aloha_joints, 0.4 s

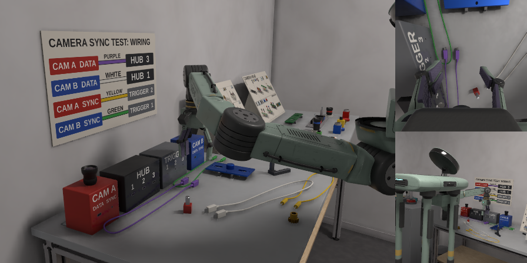R joints -41 104 76 91 -105 -104 41, 745 -57 975, -1 1 -100, -100 8 1, 81. Torso joints 618. Base. Camera 251 922 1330, 43 -87 -25, -89 -45 0
[-0.712, 1.812, 1.330, 1.584, -1.826, -1.811, 0.724, 0.67, 0.618, 0.000, 0.000, 0.000]

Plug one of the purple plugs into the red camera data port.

[-0.716, 1.746, 1.396, 1.615, -1.752, -1.737, 0.754, 0.26, 0.619, 0.000, 0.000, 0.000]
